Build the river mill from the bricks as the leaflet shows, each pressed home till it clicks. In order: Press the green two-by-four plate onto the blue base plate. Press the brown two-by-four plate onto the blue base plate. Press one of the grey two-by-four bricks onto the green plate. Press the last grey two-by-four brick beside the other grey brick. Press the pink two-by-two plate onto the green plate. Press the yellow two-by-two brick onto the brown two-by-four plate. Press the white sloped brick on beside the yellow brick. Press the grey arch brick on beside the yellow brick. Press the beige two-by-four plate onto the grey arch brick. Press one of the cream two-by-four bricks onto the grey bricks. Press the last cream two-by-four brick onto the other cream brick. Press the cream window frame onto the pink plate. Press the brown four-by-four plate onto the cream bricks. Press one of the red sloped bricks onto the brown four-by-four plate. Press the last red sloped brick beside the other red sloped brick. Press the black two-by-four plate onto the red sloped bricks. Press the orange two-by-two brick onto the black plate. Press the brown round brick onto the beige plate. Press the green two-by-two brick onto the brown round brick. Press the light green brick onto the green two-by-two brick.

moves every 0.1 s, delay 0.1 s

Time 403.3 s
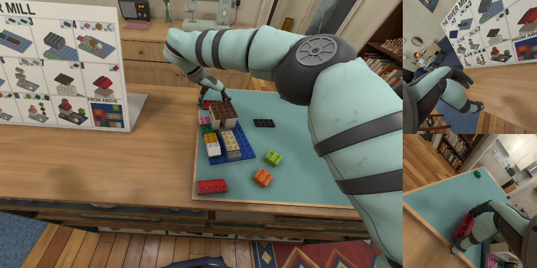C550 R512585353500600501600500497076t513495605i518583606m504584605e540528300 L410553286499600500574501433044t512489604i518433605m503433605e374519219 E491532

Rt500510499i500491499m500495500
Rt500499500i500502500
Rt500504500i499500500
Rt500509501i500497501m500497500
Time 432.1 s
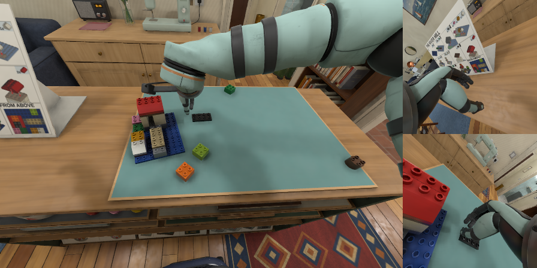C550 R493579338500600499509501600011t512528605i518551605m503551605e562514297 L410554286499600500574501433044t512489604i518433605m503433605e373519219 E491532

Rm500509500
hold
Rm500515504
Rm500516503
Rm500516502
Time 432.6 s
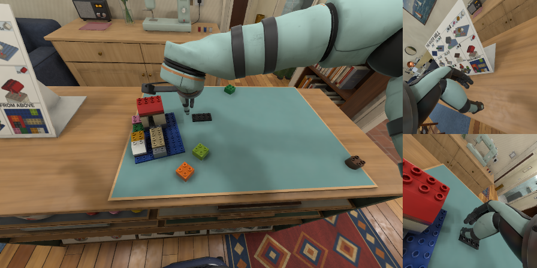C550 R493579338500600500509501600017t512528605i518551605m503563608e562514297 L410554286499600500574501433044t512489604i518433605m503433605e373519219 E491532

Rm500513500
Rm500512499
Rm500512498
Rm500511497
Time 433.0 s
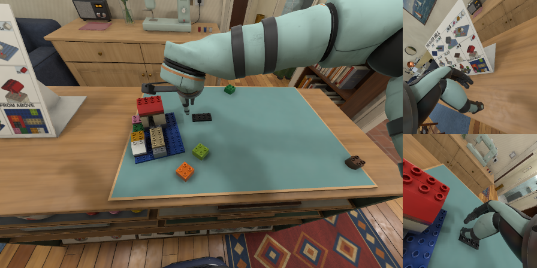C550 R493579338500600500509501600025t512528605i518551605m503580608e562514297 L410554286499600500574501433044t512489604i518433605m503433605e373519219 E491532

hold
Rm500504498
hold
hold
hold
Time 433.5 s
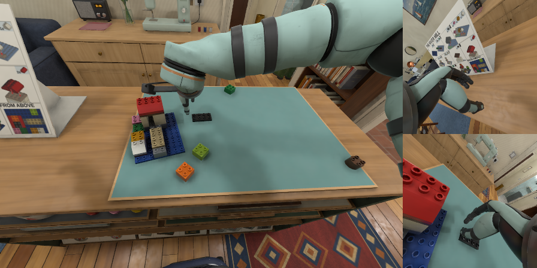C550 R493579338500600500509501600030t512528605i518551605m503589605e562514297 L410554286499600500574501433044t512489604i518433605m503433605e373519219 E491532

hold
R502499499
hold
R502498499
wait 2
R502503499500501500500
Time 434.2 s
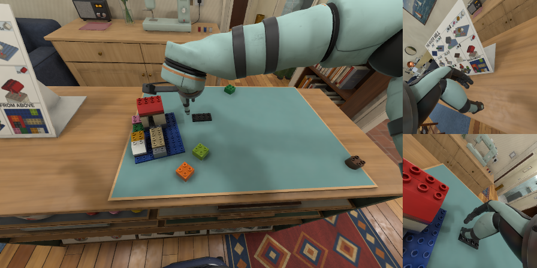C550 R493579338500600500509501600030t512528605i518551605m503589605e562514297 L410554286499600500574501433044t512489604i518433605m503433605e373519219 E491532

R503507499500502500500
R503509498500503500500
R502510498500503500500
R502510499
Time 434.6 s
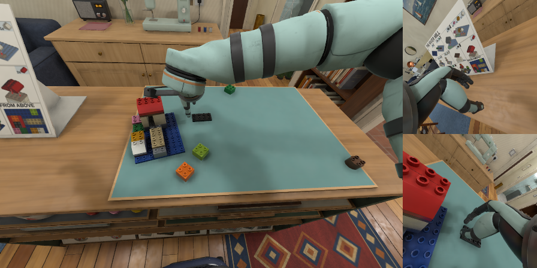C550 R494582337500600499512501599030t512528605i518551605m503589605e561515298 L410554286499600500574501433044t512489604i518433605m503433605e373519219 E491532

R503509500
R503505499
R502501499
hold
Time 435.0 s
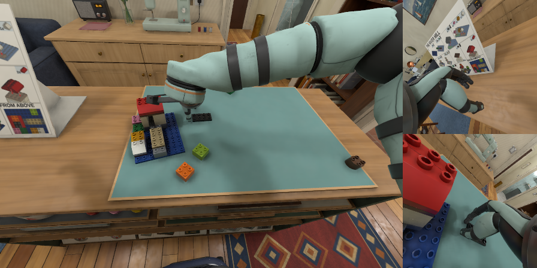C550 R494586337500600499513501599030t512528605i518551605m503589605e561517298 L410554286499600500574501433044t512489604i518433605m503433605e373519219 E491532

hold
R503499499
R506499500
R510499500500501500500
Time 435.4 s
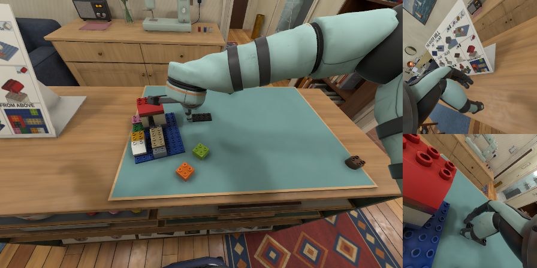C550 R495586337500600499513501599030t513528605i518551605m503589605e561517299 L410554286499600500574501433044t512489604i518433605m503433605e374519219 E491532

R513499501
R515499501500501500500
R518499501
R521499502500502500500
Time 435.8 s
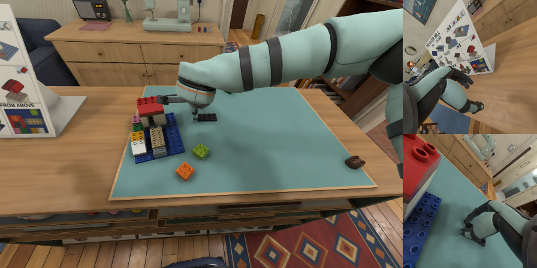C550 R500586338500600499514501599030t513528605i518551605m503589605e566517298 L410554286499600500574501433044t512489604i518433605m503433605e373519219 E491532

R524499502500503500500
R527499502500503500500
R528499503500503500500
R528499503500504500500
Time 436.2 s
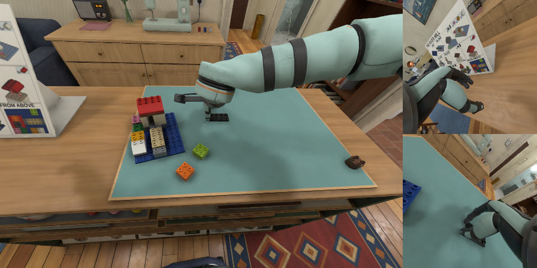C550 R511586340499600499518501598030t513528605i518551605m503589605e574516296 L410554286499600500574501433044t512489604i518433605m503433605e373519219 E491532

R529499502500504500500
R530499501500504500500
R530499501500504500500
R530499501500504499500
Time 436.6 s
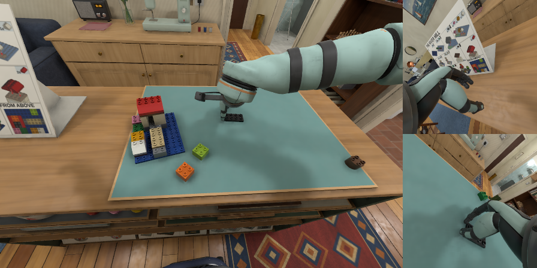C550 R523586341499600499524501597030t513528605i518551605m503589605e584516293 L410554286499600500574501433044t512489604i518433605m503433605e373519219 E491532

R530499501500504499500
R529500500500504500500
R528501499500504500500
R529501498
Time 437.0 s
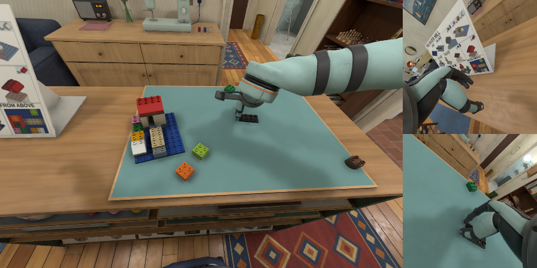C550 R536586341499600500530501596030t514528605i518551605m503589605e593517289 L410554286499600500574501433044t512489604i518433605m503433605e373519219 E491532

R530500498500502499500
R530500498
R529500497
R530500497
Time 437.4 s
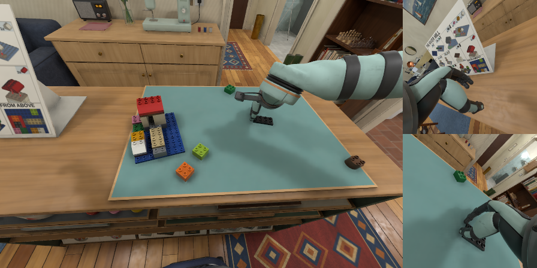C550 R548586341499600500532500595030t515528605i518551605m503589605e602518283 L410554286499600500574501433044t512489604i518433605m503433605e373519219 E491532

R530500497
R529499498
R529499499
R529499498
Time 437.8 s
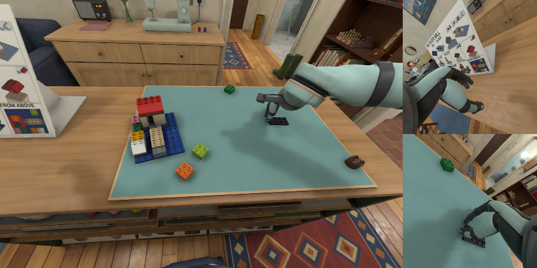C550 R561586340500600500532500595030t514528605i518551605m503589605e611520276 L410553286499600500574501433044t512489604i518433605m503433605e373519219 E491532

R529500497
R528500497500500500500
R526500498
R524500498
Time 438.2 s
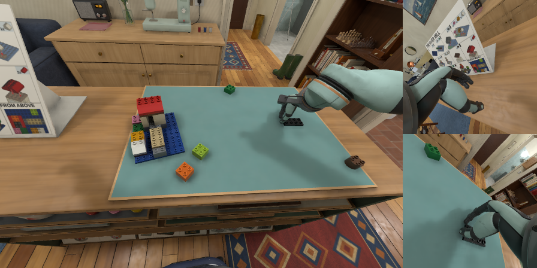C550 R573587339499600500532501595030t514528605i518551605m503589605e618523267 L410553286499600500574501433044t512489604i518433605m503433605e373519219 E491532

R522500498
R520499498
R517499498
R514499499
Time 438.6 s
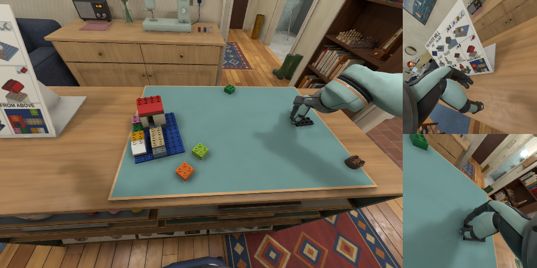C550 R582586339499600500532501595030t514528605i518551605m503589605e622525261 L410554286499600500574501433044t512489604i518433605m503433605e373519219 E491532

R512499500
R510499499
R508498499
R505498499
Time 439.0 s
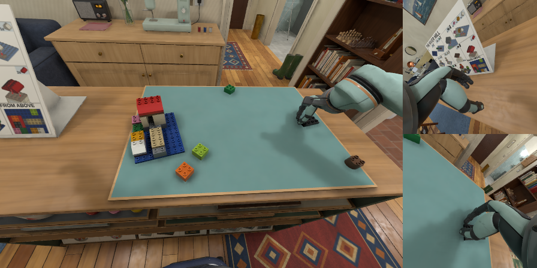C550 R587586338499600499532501595030t514528605i518551605m503589605e624526258 L410553286499600500574501433044t512489604i518433605m503433605e373519219 E491532

R502499499
hold
hold
R498499498
R496499497
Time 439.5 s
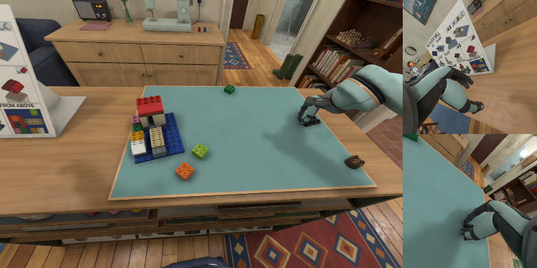C550 R587586338499600500532501595030t513528605i518551605m503589605e624527257 L410553286499600500574501433044t512489604i518433605m503433605e373519219 E491532

R494499497
R493499497
R495499494
R499499492
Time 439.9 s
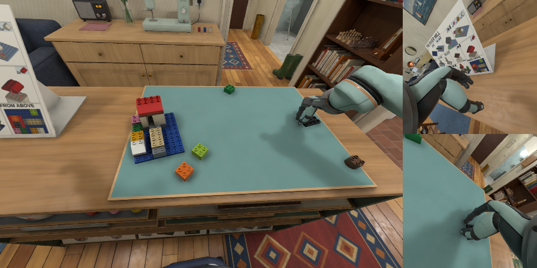C550 R585587338499600500532501595029t512529604i518551605m503589605e624526258 L410553286499600500574501433044t512489604i518433605m503433605e373519219 E491532

R503499493i500499500
R506499495
R507499498
R508499501
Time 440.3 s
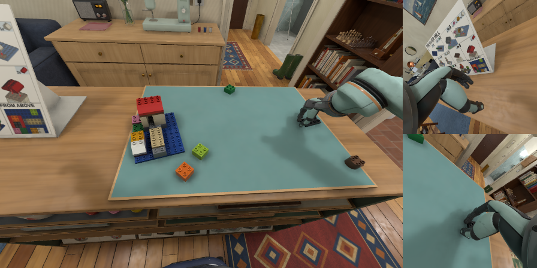C550 R586586335499600500532500595029t513529604i518551605m503589605e625527255 L410553286499600500574501433044t512489604i518433605m503433605e373519219 E491532

R508499503
R508499503
R509499502
R509499502
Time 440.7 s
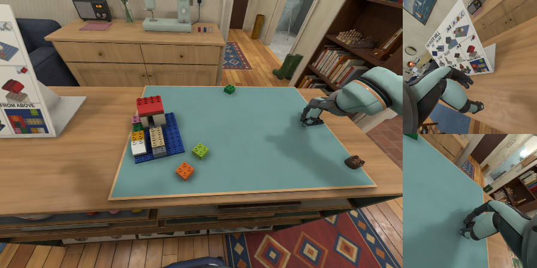C550 R589586336499600499532501595030t513527605i518551605m503589605e626528255 L410553286499600500574501433044t512489604i518433605m503433605e373519219 E491532

R508499501
R506499501
R504499500
R503499500
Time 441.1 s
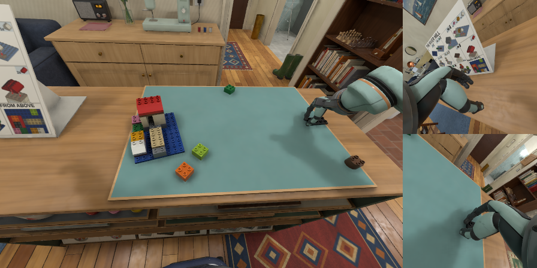C550 R593586337499600499532501595030t513527605i518551605m503589605e626528254 L410553286499600500574501433044t512489604i518433605m503433605e373519219 E491532

hold
hold
hold
R502499500
R504499501
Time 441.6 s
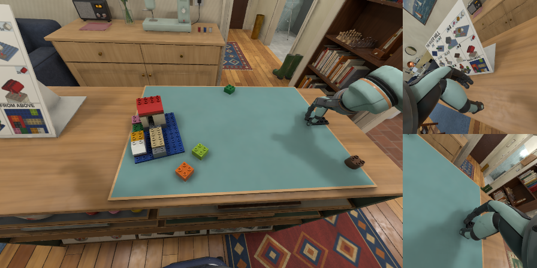C550 R593586338499600499532501595030t513527605i518551605m503589605e626528253 L410553286499600500574501433044t512489604i518433605m503433605e373519219 E491532

R505499502
R505499502
R505499503
R506499503
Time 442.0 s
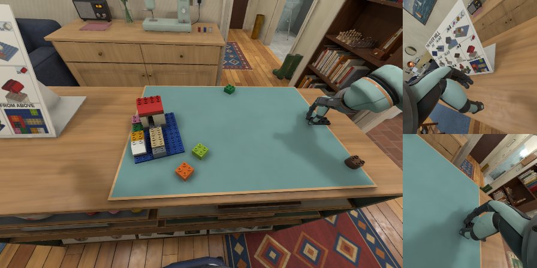C550 R595586339499600499532501595030t513527605i518551605m503589605e626528253 L410553286499600500574501433044t512489604i518433605m503433605e373519219 E491532

R506499503
R505499502
R504499501
hold
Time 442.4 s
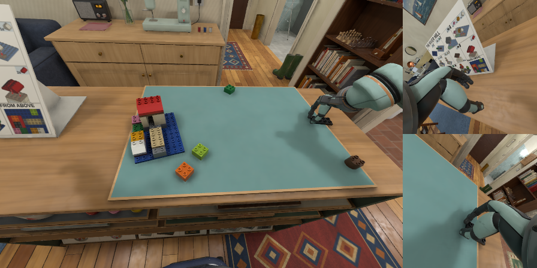C550 R597586340499600499532501595031t513527605i518551605m503589605e626528254 L410553286499600500574501433044t512489604i518433605m503433605e373519219 E491532

R501499499
hold
R499497499
R498495500
R498493500
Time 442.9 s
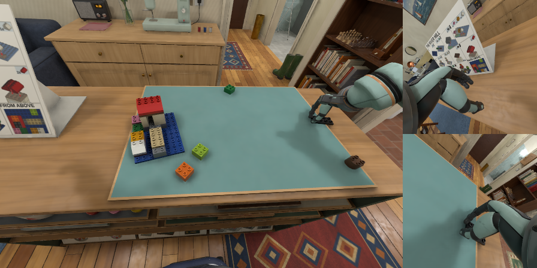C550 R598586340499600499532501595030t513527605i518551605m503589605e626528253 L410553286499600500574501433044t512489604i518433605m503433605e373519219 E491532

R499491499
R500492499
R500496499
hold
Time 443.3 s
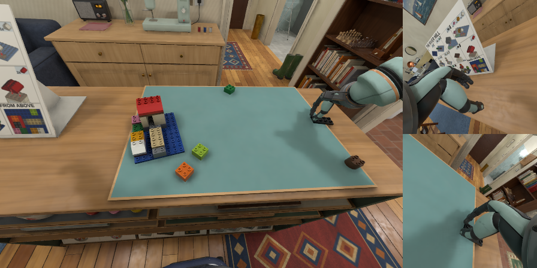C550 R597584341499600500532501595030t513527605i518551605m503589605e626528253 L410553286499600500574501433044t512489604i518433605m503433605e373519219 E491532

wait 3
R499498499
hold
R499498499
hold
hold
R501496499500499500500t500489500i500511500m500481501
R504494498500498500500t500483500i500517500m500479500
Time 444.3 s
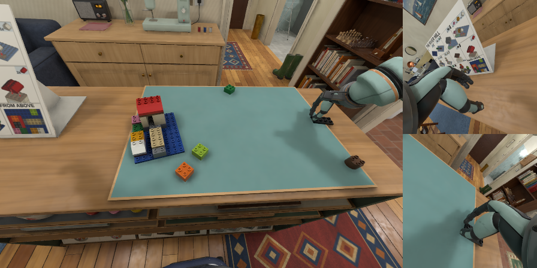C550 R597584341499600500532501595030t513527605i518551605m503589605e626528253 L410553286499600500574501433044t512489604i518433605m503433605e373519219 E491532

R508494498500496500500i500516500
R512495498500494500500
R515496498500493500500
R515497498500493500500
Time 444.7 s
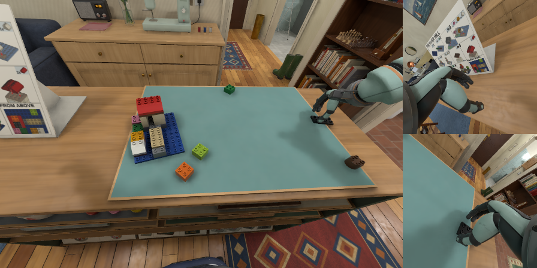C550 R600582340499600499526501596044t513512605i518567606m503569605e627528251 L410553286499600500574501433044t512489604i518433605m503433605e373519219 E491532

R515498498501493500500
R515500498500492500500
R514501499500492500500
R512501499500493500500
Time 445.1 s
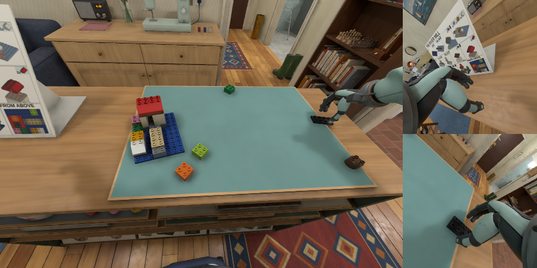C550 R607582340499600499515501599045t512511605i518568606m503568605e628530247 L410553286499600500574501433044t512489604i518433605m503433605e373519219 E491532

R508503498500495500500
R504504498
R502503499
hold
